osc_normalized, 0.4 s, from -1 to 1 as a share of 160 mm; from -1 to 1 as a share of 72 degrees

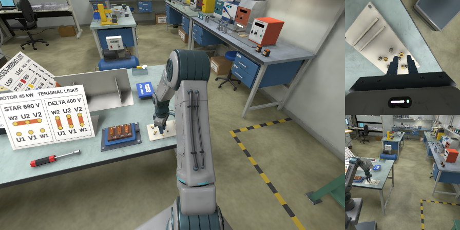R 538 -151 53, 1 1 -100, -67 75 0, 23. Base. Camera -5 108 722, 63 -38 -68, -51 -86 0

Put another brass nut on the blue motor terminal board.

[0.010, -0.015, -0.101, -0.006, 0.003, 0.000, 0.58, 0.000, 0.000, 0.000]
